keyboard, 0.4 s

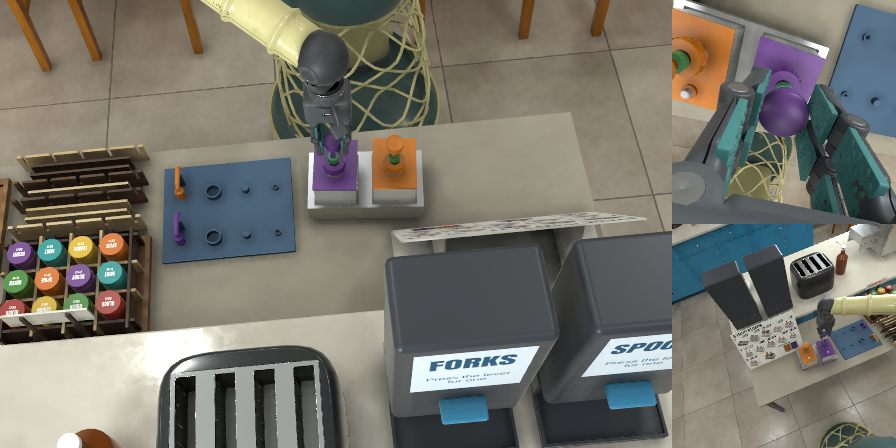R -75 1235 807, 1 100 -1, -100 1 0, 32. Camera 2289, -5 89 45, 100 5 0

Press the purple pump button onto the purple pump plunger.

> a3 f23 w14 x10
